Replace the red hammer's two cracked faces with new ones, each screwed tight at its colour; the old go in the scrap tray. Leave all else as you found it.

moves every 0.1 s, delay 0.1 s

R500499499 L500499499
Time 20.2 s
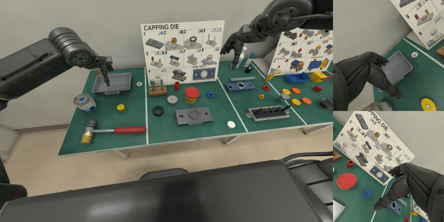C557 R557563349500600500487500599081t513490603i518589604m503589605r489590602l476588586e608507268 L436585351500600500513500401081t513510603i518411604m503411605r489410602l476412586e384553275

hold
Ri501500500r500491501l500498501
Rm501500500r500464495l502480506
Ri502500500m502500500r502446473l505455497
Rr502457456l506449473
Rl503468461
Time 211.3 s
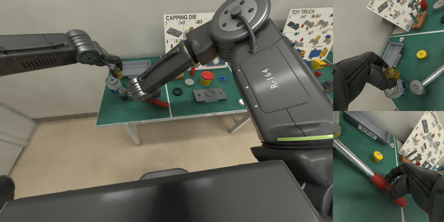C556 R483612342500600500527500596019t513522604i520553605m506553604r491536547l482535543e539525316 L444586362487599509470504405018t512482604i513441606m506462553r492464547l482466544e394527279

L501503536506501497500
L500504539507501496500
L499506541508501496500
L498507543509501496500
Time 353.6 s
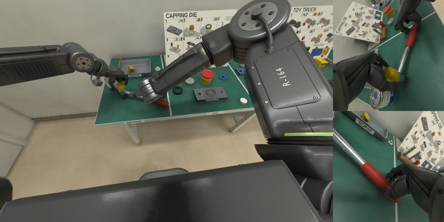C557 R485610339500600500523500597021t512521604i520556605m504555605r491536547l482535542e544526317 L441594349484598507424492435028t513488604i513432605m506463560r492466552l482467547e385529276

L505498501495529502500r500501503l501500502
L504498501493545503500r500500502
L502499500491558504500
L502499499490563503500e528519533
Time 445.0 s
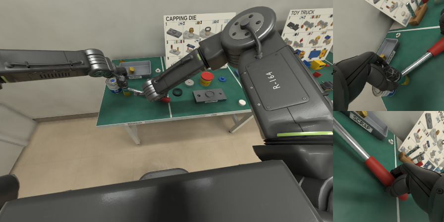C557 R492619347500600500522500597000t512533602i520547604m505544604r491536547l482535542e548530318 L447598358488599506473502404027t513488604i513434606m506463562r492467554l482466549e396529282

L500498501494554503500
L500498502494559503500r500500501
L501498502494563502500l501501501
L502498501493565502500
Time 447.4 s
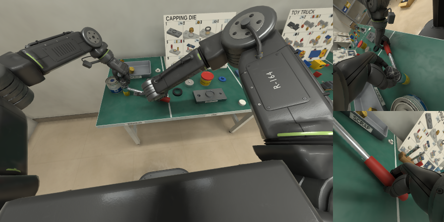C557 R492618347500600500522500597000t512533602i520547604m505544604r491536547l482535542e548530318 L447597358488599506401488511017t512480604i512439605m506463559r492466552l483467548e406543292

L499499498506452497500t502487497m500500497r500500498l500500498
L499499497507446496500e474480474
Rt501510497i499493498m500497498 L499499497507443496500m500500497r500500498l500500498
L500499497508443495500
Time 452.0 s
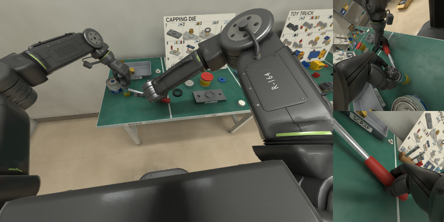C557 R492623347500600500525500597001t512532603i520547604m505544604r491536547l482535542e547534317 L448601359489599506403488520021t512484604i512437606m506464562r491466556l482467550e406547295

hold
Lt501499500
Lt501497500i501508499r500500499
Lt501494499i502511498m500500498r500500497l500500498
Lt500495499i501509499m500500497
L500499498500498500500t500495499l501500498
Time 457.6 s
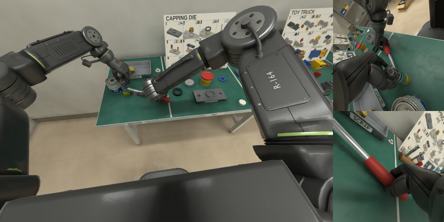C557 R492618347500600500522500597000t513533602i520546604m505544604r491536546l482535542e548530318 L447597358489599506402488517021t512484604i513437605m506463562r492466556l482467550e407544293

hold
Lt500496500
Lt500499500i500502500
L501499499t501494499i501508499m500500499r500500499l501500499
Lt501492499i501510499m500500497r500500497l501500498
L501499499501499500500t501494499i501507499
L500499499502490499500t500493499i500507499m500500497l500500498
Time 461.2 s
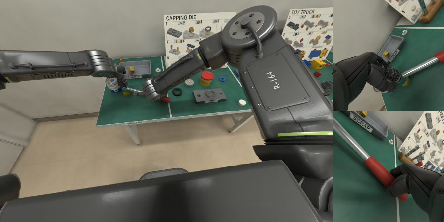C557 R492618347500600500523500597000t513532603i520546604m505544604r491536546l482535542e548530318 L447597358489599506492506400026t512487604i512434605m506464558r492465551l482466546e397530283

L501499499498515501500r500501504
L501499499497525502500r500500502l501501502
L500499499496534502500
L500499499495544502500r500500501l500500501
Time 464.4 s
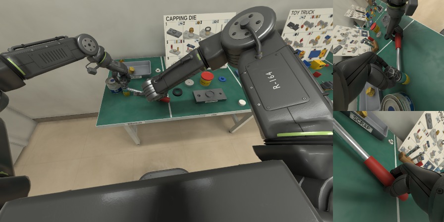C556 R492618347500600500523500597000t513532603i520546604m505544604r491536546l482535542e548530318 L447597359487599505407489465017t512481604i513439605m506463555r492466550l482466545e398540286

L501499497508443495500t502488498i502513497m500499498l500500498e495465486
L502500496508443495500i501513497r500499498l500499498e500474493
L502500496508444495500
L502499497508448496500i501512497r500499499
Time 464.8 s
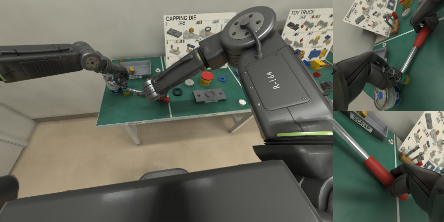C556 R492618347500600500523500597000t513532603i520546604m505544604r491536546l482535542e548530318 L447597358487599505445497417017t512481604i513440605m506462553r492465548l482465543e395531281

L502499499507454496500
L502499500506467498500
hold
Lt505487497r499499499
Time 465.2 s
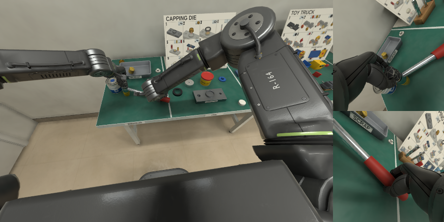C556 R492619347500600500523500597000t513532603i520546604m505544604r491536547l482535542e548530318 L447597358488599506488504401017t511481604i513440605m506462553r492465547l482465543e397529282

L502499499501497500500
hold
hold
hold
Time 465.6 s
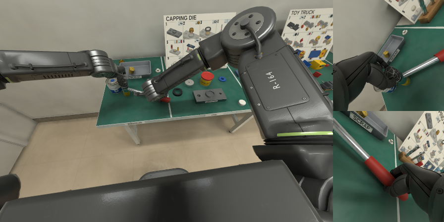C557 R492619347500600500523500597000t512532603i520546604m505544604r491536547l482535542e548530318 L447597358488599506492506400017t512481604i513440605m506462553r491464547l482465543e397530283

Lt504489498i501510498
L501500499t501496499i500504499
Lt500501500i500499500
hold
Lt500502500i500499500
Lt500502500i500498500
Rt502511496i498493497 Lt501505500i500496500
Lt501505500i500496500m500501504r500500501l500501501
Lt501504500m500502506r500502505l501502504
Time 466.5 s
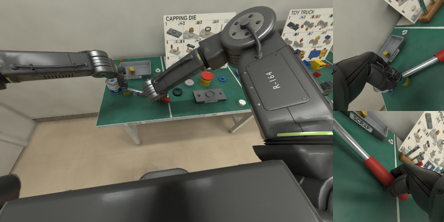C557 R492619347500600500523500597000t513533603i519546603m505544604r491536546l482535542e548530318 L447597358488599506492505400024t511485604i513435605m506462553r491464547l482465543e397530283

Lt501502500m500501506r500501504l500501503
Lm499500505r500501506l501501505
L501499499499506500500m499499504l500501503
L501499499498514501500r500501504l500501503
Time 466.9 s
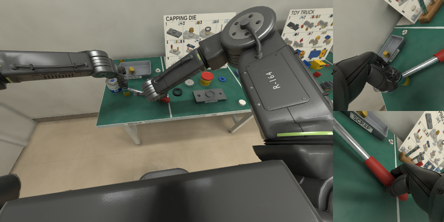C557 R492619347500600500522500597000t513533603i519546603m505544604r491536547l482535542e548530318 L447597358488599506492505400027t512488604i513433605m505464560r491466553l482467547e397530283

L500499499497525502500r500500502
L500499499496533502500l500500501
L500499500495543502500
L501498501494551503500
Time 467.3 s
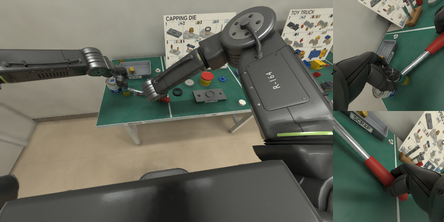C557 R492619347500600500522500597000t513533603i519546603m505544604r491536547l482535542e548530318 L447597358488599505466501406027t512488604i513433605m505463562r491466555l482467549e396530281

L501498502494558503500
L501498502494562502500
L501498501493564502500
L502498500493565501500e525528527
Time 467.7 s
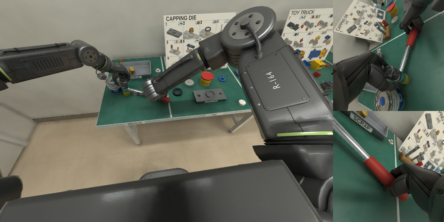C556 R492619347500600500522500597000t513533603i519546603m505544604r491536547l482535542e548530318 L447597358486599505419491442027t512488604i513433605m505463562r491466555l482467550e395535282

L503498499493561501500
L504498499494554501500
L504497499496540501500
hold
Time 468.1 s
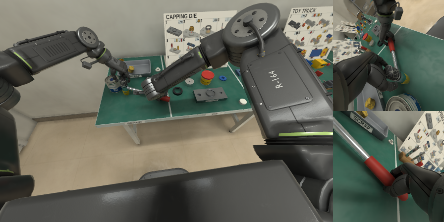C557 R492617347500600500522500597000t513533603i519546603m505544604r491536547l482535542e548529318 L447595358488599506401488503027t512488604i513433605m505463562r491466555l482467550e402541289

hold
Lt500499500i500501500
Lt500495500i500505500
hold
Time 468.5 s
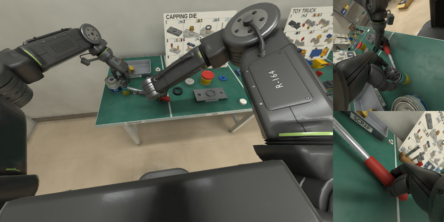C557 R492617347500600500522500597000t513533603i519546603m505544604r491536547l482535542e548529318 L447595358489599506402488517027t512488604i513434605m505463562r491466555l482467550e407542293

Lt500495500i500505500
Rt500510497i499494498 L501499499500500500500t500496500i499500500
Lt500496500i500499500
hold
Lt500496500
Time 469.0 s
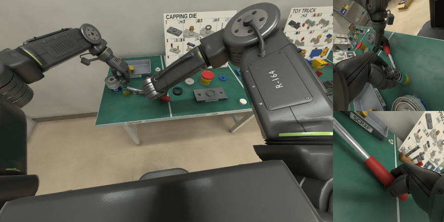C557 R492617347500600500522500597000t512533603i519546604m505544604r491536547l482535542e548529318 L447595358488599506402488517019t513481604i513436605m505463562r491466555l482467550e407542293

Lt500497500i500505500
Lt501492498i501510498m500500498r500500498l501500499
Li501510498m500500497l501500498
L501499498501492500500t501490498i501511498r500500498
L500499498502481499500m501500497r500500498l501500498e486495490
L500499498504467498500r500500498l501500498
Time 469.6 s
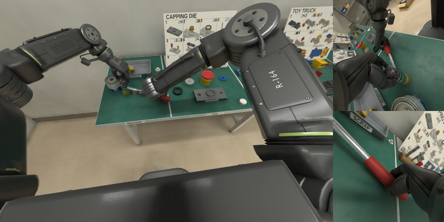C557 R492617347500600500522500597000t512533603i519546604m505544604r491536547l482535542e548529318 L447595358488599506402488513017t513480604i513439605m505463559r491466553l482467548e407542293

L499499498506456497500t502489498m500500497r500500498
L500499498507448497500t502488497i501511498r500500498l500500498e472483474
L500499498507444496500t502487497i501513498m500500497r500500498l500500498
L500499497507443495500r500500498
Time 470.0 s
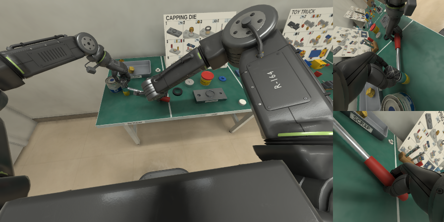C557 R492618347500600500522500597000t512533603i519546604m505544604r491536547l482535542e548530318 L447596359487599506406489467016t512479604i513438605m505463556r491466551l483467545e398540286

L501499497508443495500i501514497m500500498r500499498e495465486
L501499496508443495500m500499498r500499498l500499499e500473492
L502500496508444496500
Rt501511496 L502499497507447495500
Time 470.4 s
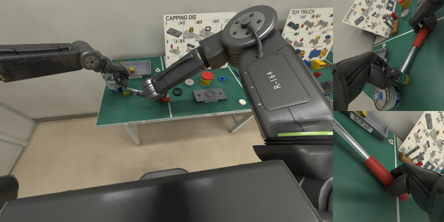C556 R492618347500600500522500597000t512533603i519546604m505544604r491536547l482535542e548530318 L447596358487599505443496418016t512479604i512438605m505462553r492465549l482467544e395530281

L502499499507453496500
L502499500506466497500
L502499500504480499500r500499499l500499499
hold
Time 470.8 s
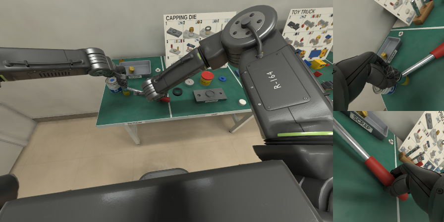C557 R492618347500600500522500597000t512533603i519546604m505544604r491536547l482535542e548530318 L447596358489599506487504401017t512479604i512439605m505462553r491465548l482466544e397528282

L501499500501496500500
hold
hold
hold
Lt503489498i502512498
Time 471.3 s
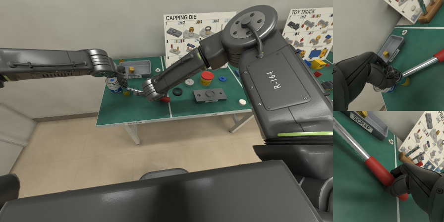C557 R492618347500600500522500597000t512533603i519547604m505544604r491536547l482535542e548530318 L447596358488599506492505400018t512480604i513438605m505462553r492464547l482465543e398528283

Lt501495499i501505499
Lt500501500i500499500
hold
Lt500501500i500499500
Lt500502500i500498500
Lt500504500i500496500
Lt501507500i500496500m500501504r500500501l500500502
Lt501505500i500498500m500502506r500502506l500501502
Lm500502506l500502505
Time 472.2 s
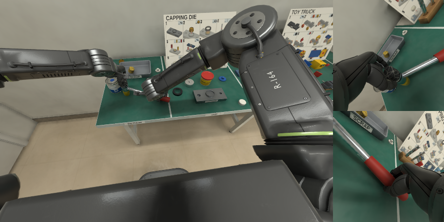C557 R492618347500600500522500597000t512533603i519547604m505544604r491536547l482535542e548530318 L447596358488599506492505400026t512486604i512433605m505463555r492465548l482465544e398528283

Lm500500505r500501503l500501503
L501499499499505501500m500499504r500500502
L501499499498513501500r500500502l500500501
L500499499497523502500l500500501
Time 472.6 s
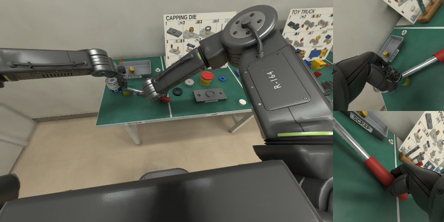C557 R492618347500600500522500597000t512533603i519547604m505544604r491536547l482535542e548530318 L447596358488599506490505401027t512488604i512433605m505463561r492466553l482467547e398528283

L500499499496532502500r500500502l500500501
L500499499495542502500l501500502
L500499500494551502500
L500498501494557503500
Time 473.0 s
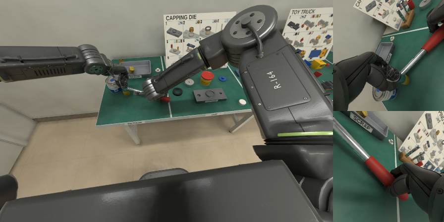C557 R492618347500600500522500597000t512533603i519547604m505544604r491536547l482535542e548530318 L447596358487599504456498410027t512488604i512433605m505463562r492466556l482467549e396529281

L501498502494561502500
L502498502493564502500e512531520
L503499501493566501500
L503499500493562501500
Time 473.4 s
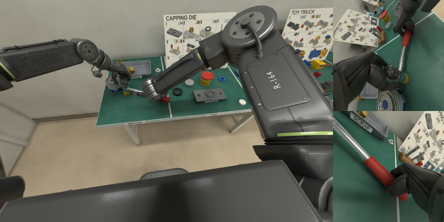C557 R492618347500600500522500597000t512533603i519547604m505544604r491536547l482535542e548530318 L447596359486599505411490456027t512488604i512433605m505463562r492466556l482467550e396537283

L503500499494555501500
L503498498496541500500
hold
L502499498499512501500
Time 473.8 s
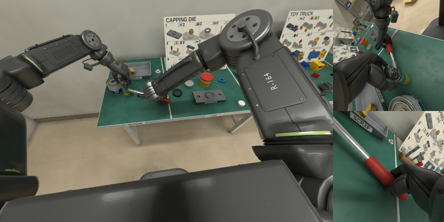C557 R492623347500600500524500597000t512533603i519547604m505544604r491536547l482535542e547535317 L448602359489599506402488513027t512488604i512433605m505463562r492466556l482467550e403548293

Lt500499500i500501500
L501499499t500495500i500505500
hold
Lt500495500i500505500
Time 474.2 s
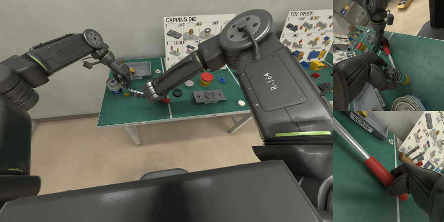C557 R492623347500600500525500597000t512533603i519547604m505544604r491536547l482535542e547534317 L448602359489599506403488520024t512486604i512436605m505463562r492466556l482467550e406549295

Lt500496500i500501500
Lt500496500
Lt500496500
Lt501500500i500502500
Lt501495499i501508499m500500499r500500499
Lt501490498i502513498m500500497r500500497l500500498
Lt500492498i501510498
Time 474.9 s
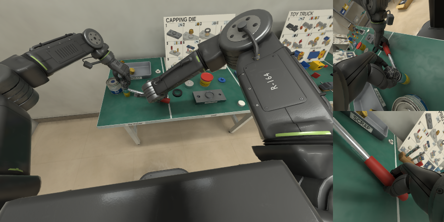C557 R492623347500600500525500597000t512533603i519547604m505544604r491536547l482535542e547534317 L448602359488599506403487520019t513481604i512437606m505463562r492466556l482467550e406548295

L500499499501493499500t500491498i501511498m500500497
L500499498502482499500m500500497r500500498l500500498e487495490
L499499498504468498500t500490498r500500498
L499499498505456498500t501490498i501512498m500500497r500500498l500500498
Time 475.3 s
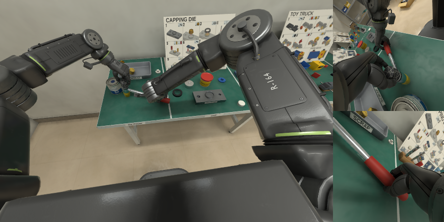C557 R492623347500600500524500597000t512533603i519547604m505544604r491536547l482535542e547535317 L448602359489599506402488513017t512480604i513438605m505463558r492466553l482467547e404548294

L499499498506448497500t502488497i501513497r500500498l500499498e472483474
L500499497507444496500t503487497i502515497m500500498r500500498
L500499497508443495500t503488497m500500498r500500498l500499498
L501499497508443495500r500499498
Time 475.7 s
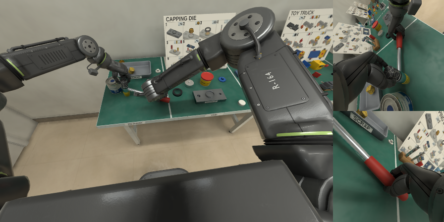C557 R492622347500600500524500597000t512533603i519547604m505544604r491536547l482535542e547534317 L448600359487599505408490463016t512479604i512438605m505463555r492466550l482466545e396542286

L501499496508443495500e499474491
L502499496508443496500
L502499497508447496500
L502499499508452496500m500499499r500499499l500499499
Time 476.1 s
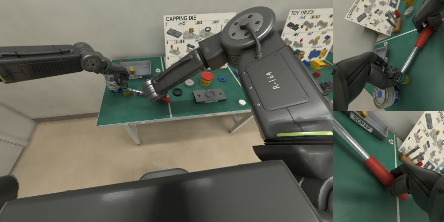C556 R492619347500600500522500597000t512533603i519547604m505544604r491536547l482535542e548531318 L447597358487599505449497414016t513480604i513438605m505463554r492466548l482465544e395530281

L502498500506464497500
hold
L502498499
L502498499
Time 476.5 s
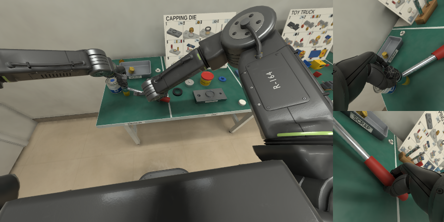C557 R492618347500600500522500597000t512533603i519547604m505544604r491536547l482535542e548530318 L447596358488599506489505401017t512480604i513439605m505462553r492465547l482464543e397529282

hold
hold
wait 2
Lt504487497i501513497r499499499
hold
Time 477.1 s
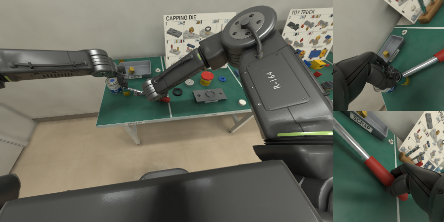C557 R492618347500600500522500597000t512533603i519547604m505544604r491536547l482535542e548530318 L447596358488599506492505400017t512480604i513439605m505462553r492465547l482464543e398529283

hold
Lt503491498i501509498
Lt500497500i500503500
Ri500494498m499497498 Lt499501500i500499500
Lt500501500i500499500
Lt500502500i500498500
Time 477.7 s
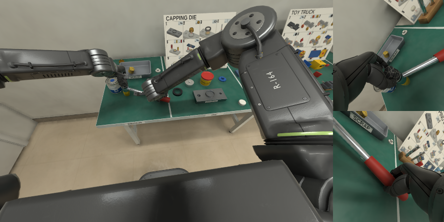C557 R492618347500600500522500597000t512533603i520547604m505544604r491536547l482535542e548530318 L447596358488599506492505400019t511482604i513437606m505462553r491464547l482464543e398529283

Lt500502500i500498500
Lt500505500i500496500m500501502r500500501l500500501
Lt501505500i500497500m500501505r501503503l501502504
Lm500502506r500501504l500501503
Lm500501506r500501503l501502504
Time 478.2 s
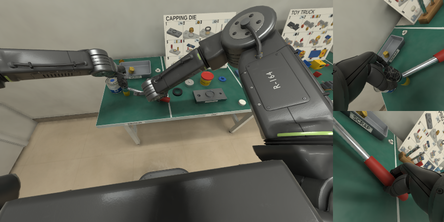C557 R492618347500600500522500597000t512533603i520547604m505544604r491536547l482535542e548530318 L447596358488599506492505400026t512487604i513433606m505463556r492466549l482466545e398529283

L500499499500501500500m500500505r500500505l500500503
L500499499499508501500
L500500499498517501500r500500504l500500501
L501500499497528502500l500501502
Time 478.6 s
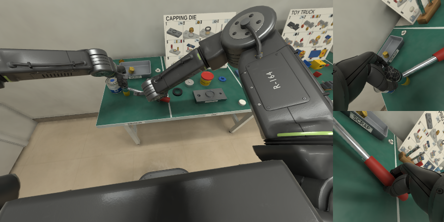C557 R492618347500600500522500597000t512533603i520547604m505544604r491536547l482535542e548530318 L447596358488599506488504401027t512488604i513433606m505464562r492466554l482466548e397529283

L500500499495538502500
L500499500495547503500
Rm500498499 L501498502494554502500
L501497502494561502500e499532507
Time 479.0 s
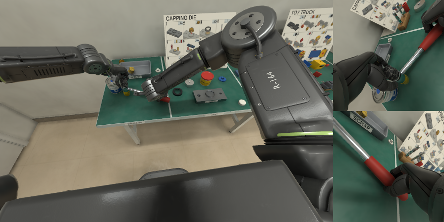C557 R492618347500600500522500597000t512533603i520547604m505544604r491536547l482535542e548530318 L447597358487599504449497414027t512488604i513433606m505463562r492466555l482467550e395530281

L501498502493566502500
L502498501492570502500
L503498500492571501500e534525534
L504499499492566501500e542513536
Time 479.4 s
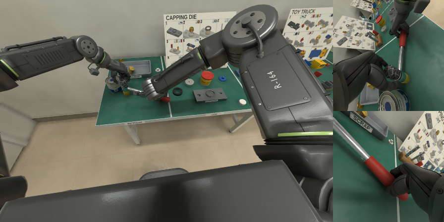C557 R492618347500600500522500597000t512533603i520547604m505544604r491536547l482535542e548530318 L447596359486599505406488467027t512488604i513433606m505463562r492466555l482467550e396538284

Re500500501 L504499498493558501500e547501534
L504499498495541501500
R501499499500500501500
hold
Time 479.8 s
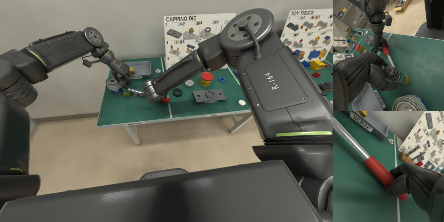C557 R492623347500600500525500597000t512533603i520547604m505544604r491536547l482535542e547534317 L448601359489599506405488527027t512488604i513433606m505463562r492466555l482467550e408546296

Lt500498500i500502499
Lt500495500i500505499
Li500505500
Lt500496500i500504500
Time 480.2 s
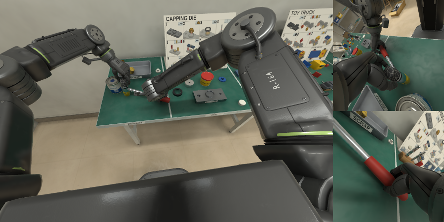C557 R492622347500600500525500597000t512533603i520547604m505544604r491536547l482535542e548534317 L448600359489599506406487532023t513485604i513436605m505463562r492466555l482467550e410545297

Lt500496500i500499500
Lt500496500
Lt500496500
L500499499502491499500t500498500i500504500
L500499498503478499500t501494498i501508499m500500498r500500498l501500498e482494488
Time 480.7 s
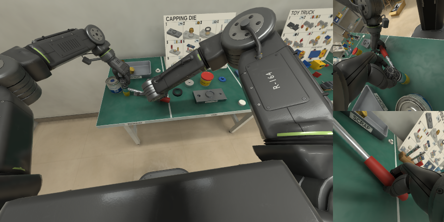C557 R492622347500600500525500597000t512533603i520547604m505544604r491536547l482535542e548534317 L448600359488599506406487532019t513481605i513436605m505463562r492466555l482467550e410545297

L500499498505463498500t501496499i501507500m500500497
L499498498506451497500t501494499i501507499r500500497e466484473
L499498497507443496500t501493499i500508499m500500497l500500498
L499499497508439495500t501491498i500510498r500500498e474470472
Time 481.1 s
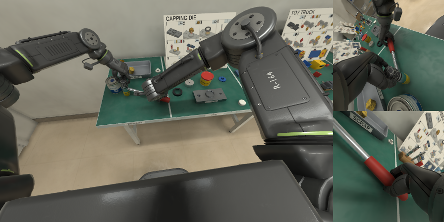C557 R492618347500600500523500597000t512533603i520547604m505544604r491536547l482535542e548531318 L447597359487599506401487491017t512480604i513437605m505463559r492466553l482467548e404539290

L500499497508439495500t501490498i500511498m500500497r500500498l500500498e484466477
L501499497508441495500t501489498i501513498r500500498l501499498e495464483
L501499496508443495500t502488497i502514497m500500497r500500498e500472489
L502499496508444495500t501489497r500500498l500499498e500490495
